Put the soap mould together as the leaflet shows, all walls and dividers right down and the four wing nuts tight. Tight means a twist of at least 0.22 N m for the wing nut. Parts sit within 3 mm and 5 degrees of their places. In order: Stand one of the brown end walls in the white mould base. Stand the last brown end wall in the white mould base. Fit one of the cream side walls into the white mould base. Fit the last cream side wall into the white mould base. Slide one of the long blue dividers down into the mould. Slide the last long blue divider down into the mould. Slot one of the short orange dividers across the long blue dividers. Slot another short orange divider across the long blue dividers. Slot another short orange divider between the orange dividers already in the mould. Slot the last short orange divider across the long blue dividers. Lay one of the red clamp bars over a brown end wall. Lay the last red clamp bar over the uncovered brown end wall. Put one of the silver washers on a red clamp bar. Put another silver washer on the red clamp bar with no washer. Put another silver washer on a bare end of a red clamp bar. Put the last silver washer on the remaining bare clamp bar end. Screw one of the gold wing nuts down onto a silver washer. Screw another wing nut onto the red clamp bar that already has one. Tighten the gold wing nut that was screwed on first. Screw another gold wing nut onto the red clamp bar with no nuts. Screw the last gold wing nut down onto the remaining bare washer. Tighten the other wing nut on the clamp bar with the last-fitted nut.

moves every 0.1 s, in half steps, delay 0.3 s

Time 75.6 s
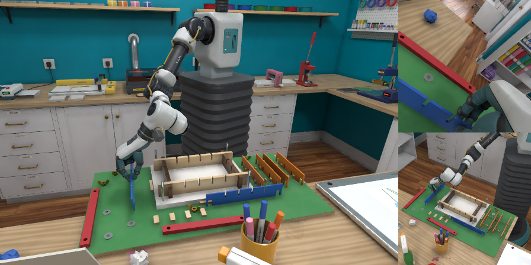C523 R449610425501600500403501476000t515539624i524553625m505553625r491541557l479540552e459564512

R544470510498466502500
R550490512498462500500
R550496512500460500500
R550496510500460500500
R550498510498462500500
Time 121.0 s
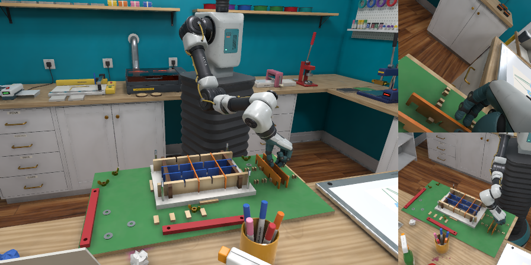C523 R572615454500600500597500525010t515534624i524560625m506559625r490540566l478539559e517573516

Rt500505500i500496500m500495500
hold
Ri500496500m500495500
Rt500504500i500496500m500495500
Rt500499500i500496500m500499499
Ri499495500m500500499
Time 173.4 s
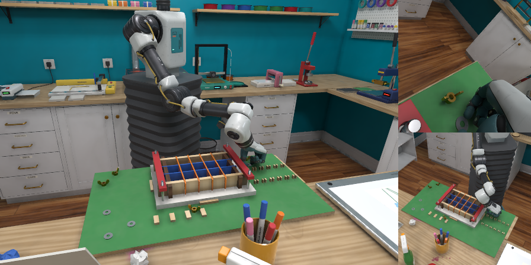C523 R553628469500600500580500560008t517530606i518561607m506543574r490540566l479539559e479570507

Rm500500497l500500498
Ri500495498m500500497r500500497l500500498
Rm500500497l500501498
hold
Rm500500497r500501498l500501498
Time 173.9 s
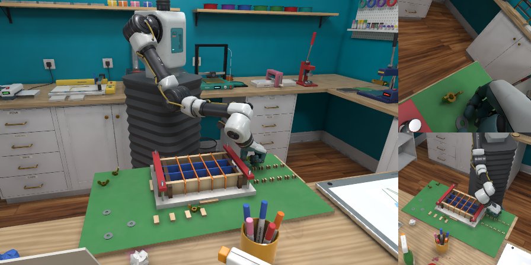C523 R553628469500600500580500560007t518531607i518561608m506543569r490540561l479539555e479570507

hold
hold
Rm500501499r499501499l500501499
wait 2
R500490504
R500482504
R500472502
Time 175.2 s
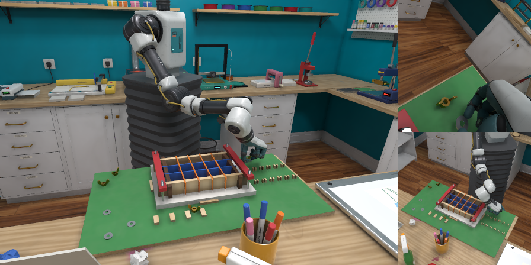C523 R553621470500600500580500560007t518531607i518561608m506544564r490541557l478541552e479571507

R488412506500510500500
R476432509500520500500
R464464511502528500500
R458484510502534500500
R458496510500536500500
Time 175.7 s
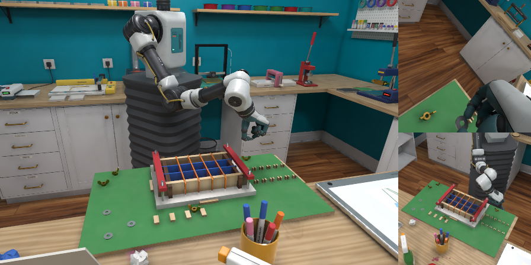C523 R550597470501600499584500554007t518531607i518561608m506544564r490541557l478541552e477572507

R458498510500536500500
R459498512500536500500
R459498512500536500500
R459500512500534500500
R460506510500532500500
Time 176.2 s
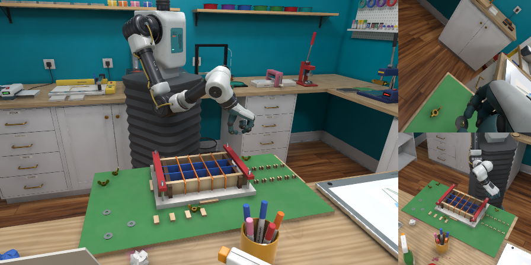C523 R540595472501600500596499527007t518531607i518561608m506544564r490541557l478541552e468579512

R472524507500524500500
R484542505500514502500
R494544504
R500534504
R502516502
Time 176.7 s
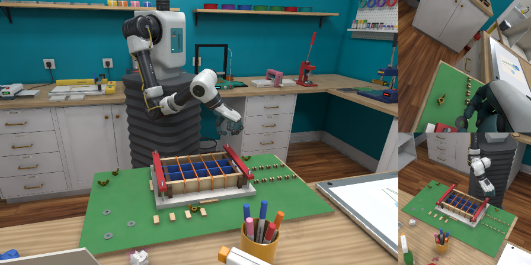C523 R531599474501600500600499500007t518531607i518561608m506544564r490541557l478541552e457585521

hold
R500498502
hold
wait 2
R502500502
R502502502
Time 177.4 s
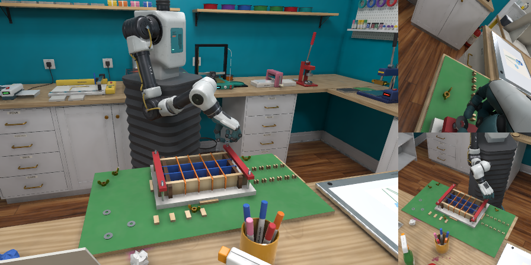C523 R530605474500600500600500499007t518531607i518561608m506544564r490541557l478541552e454586524

R502502502
hold
R500500504
R500502504
hold
hold
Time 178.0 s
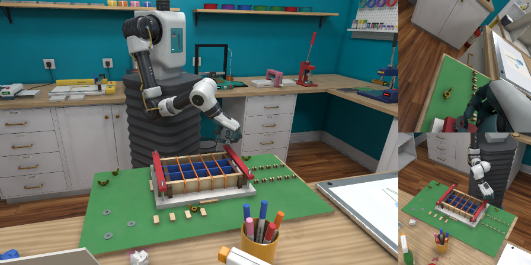C523 R531606474501600500600499499007t518531607i518561608m506544564r490541557l478541552e454586524

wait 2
R500500500
R500502500
R500504502
R500504502
R502504502
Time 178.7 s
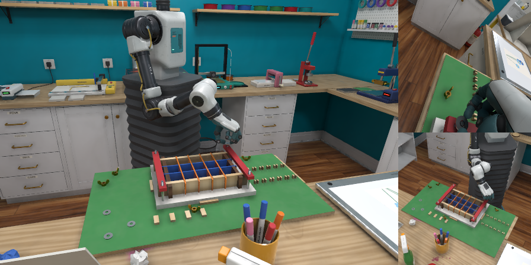C523 R530607474500600500600500499007t518531607i518561608m506544564r490541557l478541552e454586524

R502504502
R500504502
R500504502
hold
hold
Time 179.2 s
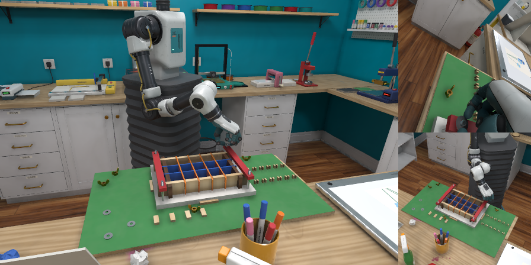C523 R531609474501600500600499499007t518531607i518561608m506544564r490541557l478541552e453586524

hold
Rt500502499i501498500
Rt501500500i500499500
Rt500498500i500502500
Rt500495500i499505499
Rt499493500i499507499m500499503r500500502l500500502
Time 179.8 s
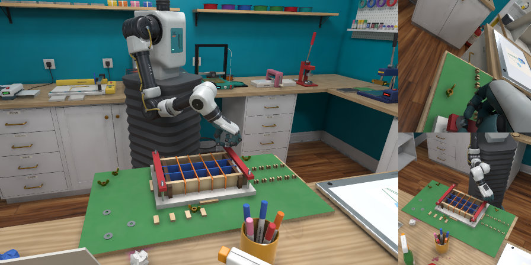C523 R530609474501600500600499499007t518531607i518561608m506544564r490541557l478541552e453586524

Rt499496500i499506500m500499506r501498503l501498503
Rm500499507r500499506l501497504
Rm500500506l501498503
Rm500500504r500500504
Rm500500503l500500502
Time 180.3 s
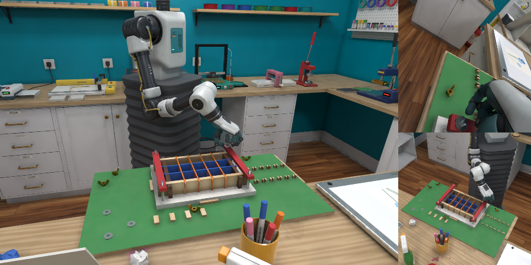C523 R531609474501600500600499499016t517525607i517568608m506543569r490540561l479539555e453586524

R500486502r500500502
R500468502r500500502l500500502
R494450494500504500500
R481440479500512500500l500500502
R462448456502520500500
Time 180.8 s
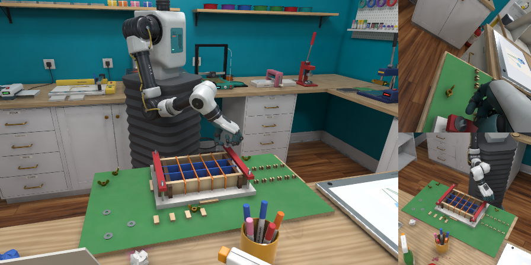C523 R530608474500600500600500499016t517525607i517569608m506543574r490540565l478539558e453586524

R443472436502528500500
R431490423500534500500
R429496421500536500500
R431496423500536500500
R433496423500534500500
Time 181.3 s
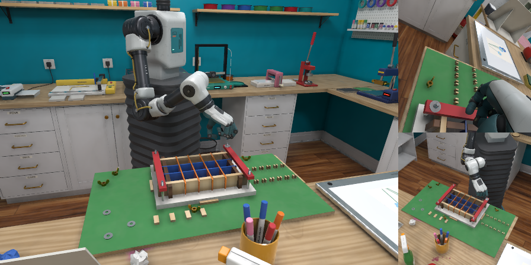C523 R521598463500600500598500482016t517525607i517569608m506543574r490540566l478539560e446585513

R433498421498534500500
R433498421498536500500
R431498421500536500500
R431496421500536500500
R431498421500536500500
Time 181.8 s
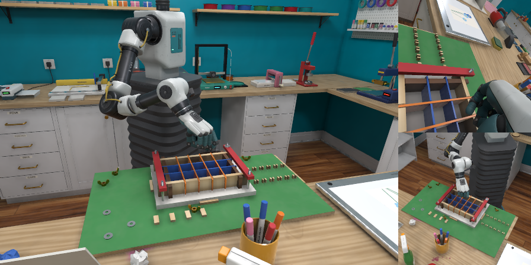C523 R502598441501600500588500452016t517525607i517569608m506543574r490540566l478539560e420575496

R431498421498536500500
R431496421498536500500
R431496421500536502500
R433496421500534502500
R433498421498534500500
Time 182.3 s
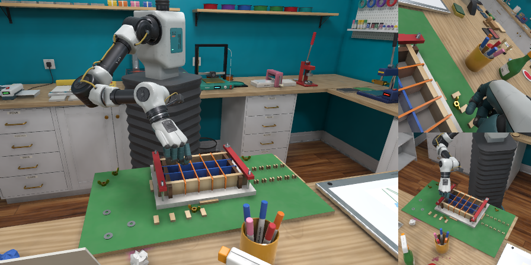C523 R482598417501600500564500424016t517525607i517569608m506543574r490540566l478539560e399554482

R433500421498536500500
R431502419500536500500
R439522429500532502500
R452554446498524502500
R473582469498516502500
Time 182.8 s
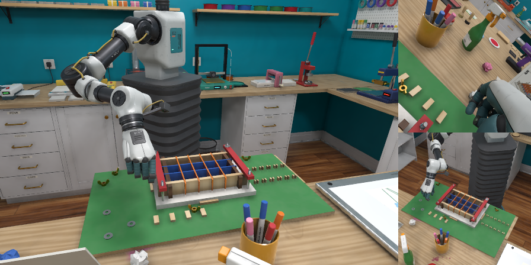C523 R465598398501600500540500408016t517525607i517569608m506543574r490540566l478539560e397546478

R490596490
R502592502
R504576506
R504546504
R502520504
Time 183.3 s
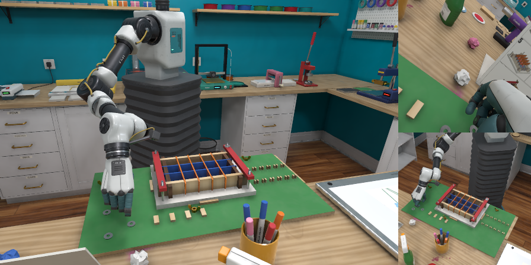C523 R456616387500600501524500403016t517525607i517569608m506543574r490540566l478539560e408558481

hold
hold
hold
hold
hold
hold
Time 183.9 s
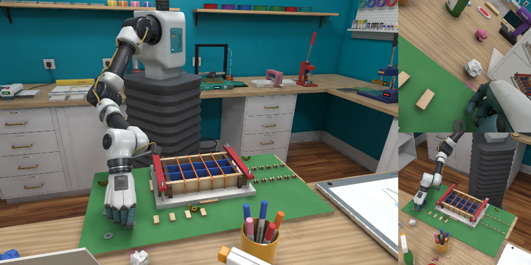C523 R456625387500600500525500403016t517525607i517569608m506543574r490540566l478539560e415564483

R502496504
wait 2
R502496502
hold
R502498502
R498504502
R498512502502500500500
R498512502
R500508502
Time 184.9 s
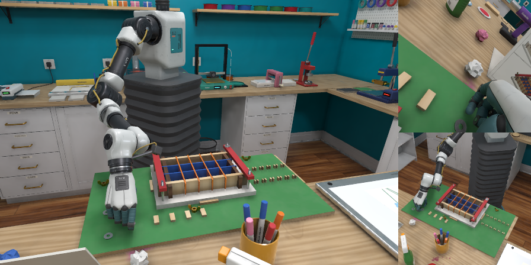C523 R457625388500600500525500403016t517525607i517569608m506543574r490540566l478539560e415564483

R500502502
hold
hold
Rt501505499i501495500
hold
hold
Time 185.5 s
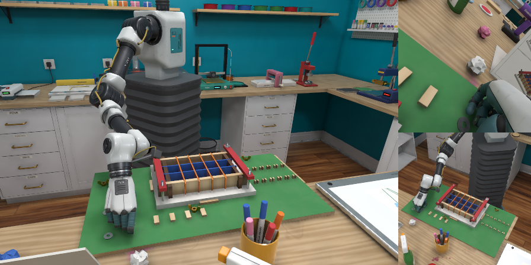C523 R456628387500600501525501403016t517525607i517569608m506543574r490540566l478539560e417565484

R500498504t500502500i500495500
Ri500495500
Rt499497500
Rt500499500i500499500
Rt500502499i500498499m500500499r500501498l501501499
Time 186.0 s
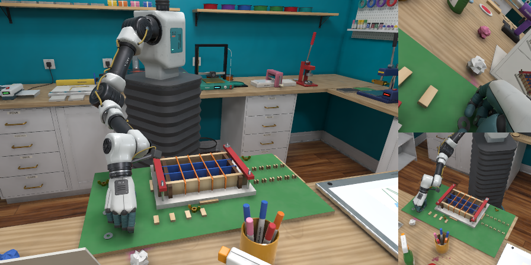C523 R456628387500600501525501403008t518530606i518563607m506543574r490540566l478539560e417565484

Rt501505499i501497499m500500497r500500497l501501497
hold
Rm500500497r500500497
Rt500503498i500496498m500500497r500500497l500500498
Rm500500497l500500498
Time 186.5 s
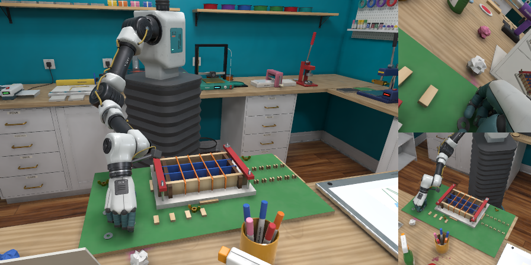C523 R456628388500600501525501403008t518530607i518562608m506543572r490540564l479540558e417565484

Rm500500497r500500497l500500498
Rm500500497l500501498
hold
Rm500501498r500501498l500501498
hold
hold
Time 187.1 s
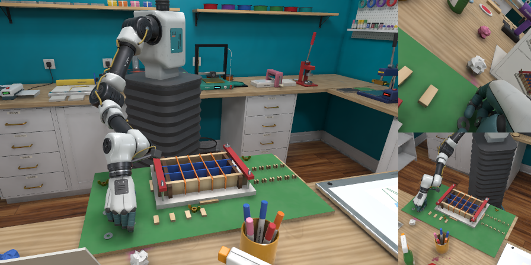C523 R456628388500600501525501403008t518530607i518562608m506543567r490540560l479540554e417565484

R502490500m500501499r499501499
R502480500
R502466502t499502499
R500450504t499501499i501497499m500499501r500501501l500500501
R500424502m500499502r500500502
R500400502i501496499m500499503l501499502
R502386504
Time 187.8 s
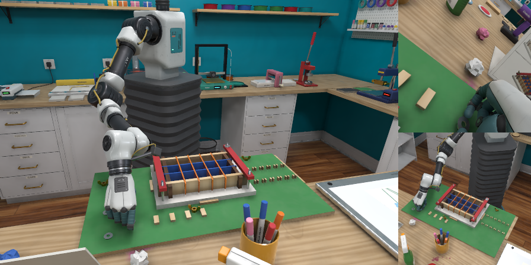C523 R456624388500600501525501403008t518530607i518562608m506545565r490542557l478541552e413562483

R510390512500496500500
R536422539500486500500i500496498
R563456567502476500500
R577482583502472500500t500502498i501495497m500500499l500501499
R575498581500472498500t500503498m500500498r500501499
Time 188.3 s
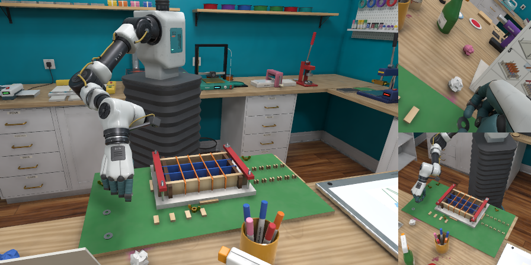C523 R457601388500600500526500403008t518530607i518562608m506544567r490541560l479540554e402550478

R558524562500478498500r500501498l500501498
R535542537502486500500m500501498
R517546517t499502499i500496498
R506534504500498500500t499501499i500497498m500500501l501500501
R502518502r500499501
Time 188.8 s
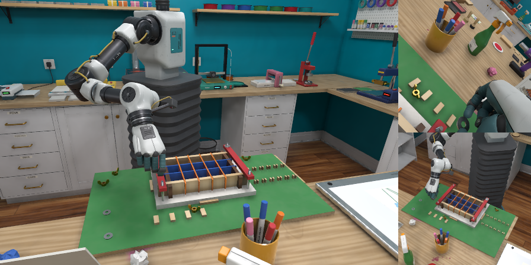C523 R473598406500600500546500411008t518530607i518562608m506544566r490542559l478541553e400552480

Ri501496498m500499502r500499502l500499502
hold
hold
hold
R500500502
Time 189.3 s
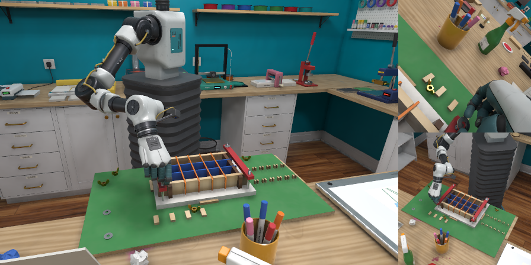C523 R476606408500600501549501413008t517530607i518562608m506544566r490542559l479541554e404560485

hold
R500500502
R500500502
R502502502
hold
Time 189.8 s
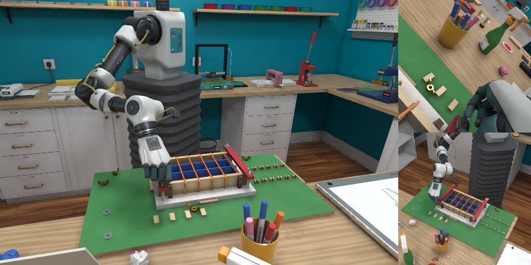C523 R475606408500600501549500413008t517530607i518562608m506544567r490541560l478540554e404560485

hold
hold
R500498500
R500500500
R500502502
R502502502
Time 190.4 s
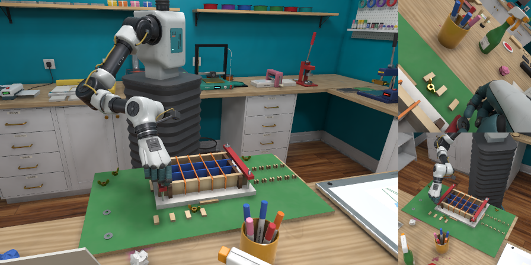C523 R475607408500600501549500413008t517530607i518562608m506544567r490541560l478540554e404560485

R502504502
R502506502
R500506502
R500506502
hold
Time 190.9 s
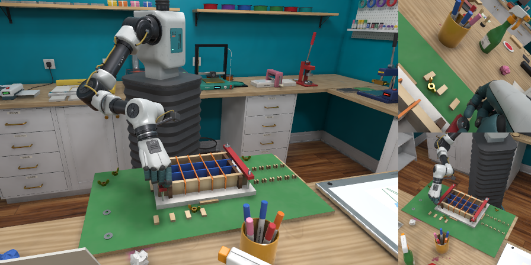C523 R475608408500600501549501413008t517530607i518562608m506544567r490541560l478540554e405561485

hold
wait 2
Rt500501499i500497499m500500501
Ri500499500
Rt500499500i500501500m500500499
Rt500496500i500503500m500500499
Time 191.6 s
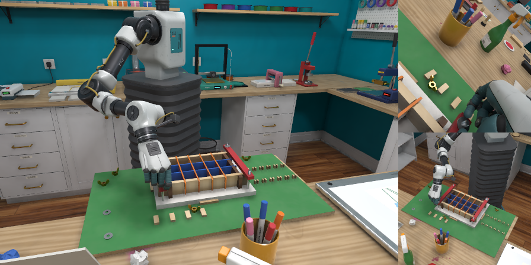C523 R475610408500600501549500413008t517530607i518562608m506544567r490541560l478540554e406562486

Rt500494502i500506500
Rt499496500i499506500m500500503r500500502l500500502
Rm500500505r500498503l501499503
Rt500500499m500500506r500498503
Rr500499503l501499503
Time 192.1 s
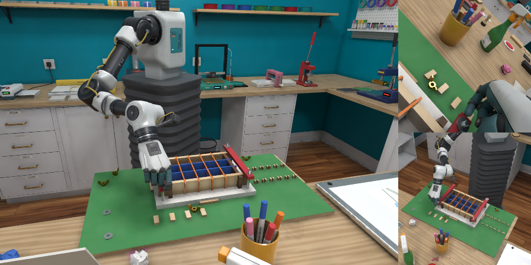C523 R475610408500600501549500413014t517526608i518566608m506544567r490541560l478540554e406562486

Rm500500503
R502494502r500500502
R502478502r500500502l500500501
R500460500
R486444487500504500500r500501501
R471440473500510500500
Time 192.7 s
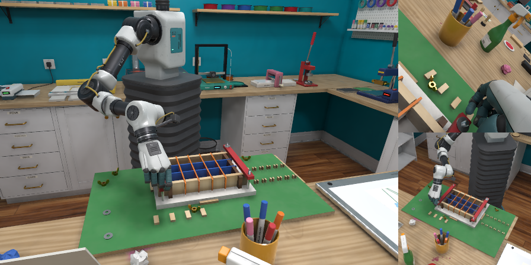C523 R475609408500600501549500413016t517525607i517569608m506543574r490540565l479539559e405561486

R450458452500518500500
R435482435500524500500
R425494427500528500500
R425496425500528502500
R427500429500526502500
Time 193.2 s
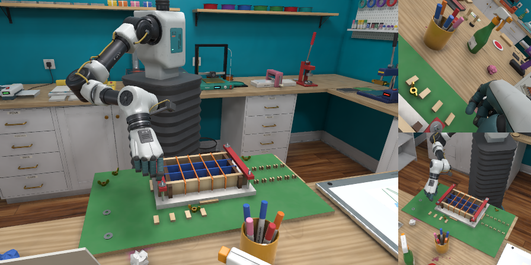C523 R469598402500600500542500409016t517525607i517569608m506543574r490540566l479539559e399550479

R429508431498526500500
R440538444498522500500
R459570462498516502500
R483592483
R496598496
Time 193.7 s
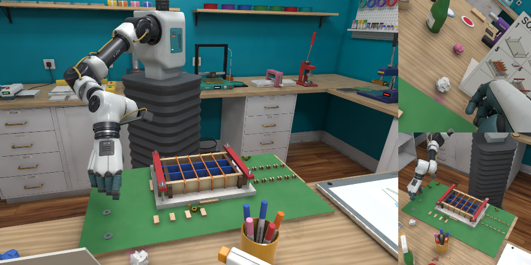C523 R449598382501600501519501402016t517525607i517569608m506543574r490540566l479539559e402546475

R502584504
R504560506
R504532506
R502508504
hold
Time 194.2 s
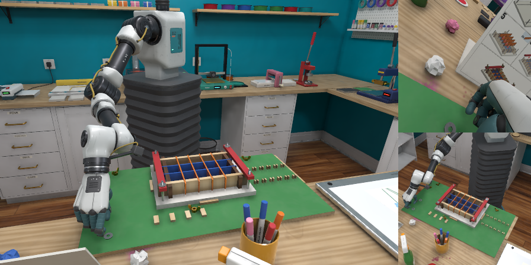C523 R443620376500600501512501401016t517525607i517569608m506543574r490540566l479539560e417558477

hold
R502496504
hold
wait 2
R500502504500502498500
R500510506
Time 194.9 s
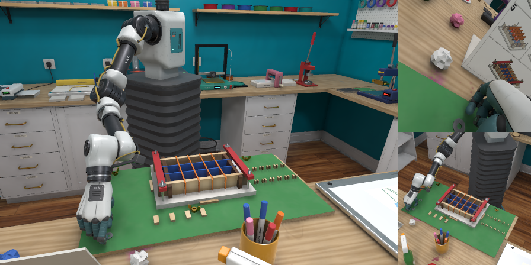C523 R444625376500600500512500401016t517525607i517569608m506543574r490540566l479539560e421560478

R500512506
R500508504
R502502504
hold
hold
Rt500505500i500495500
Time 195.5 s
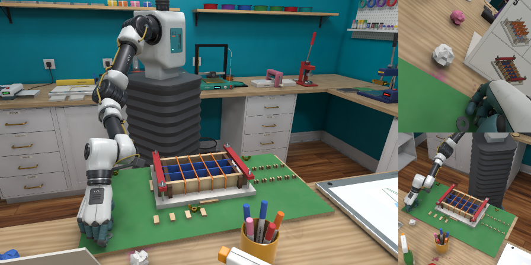C523 R444628376501600500511500401016t517525607i517569608m506543574r490540566l479539560e422560478

hold
hold
Ri500495500
hold
Rt500501499i500495500
Rt500503499i500495500
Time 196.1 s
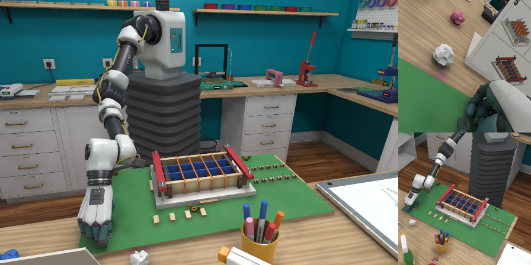C523 R444628377501600500511500401010t517530607i517565608m506543574r490540566l479539560e422561478

Rt500500499i500499500
R500498504t500501499i500498499m500500499r500500499l500500499
Rt501503498i501496498m500500497r500500497l501500497
hold
Ri501496499m500500497r500500497
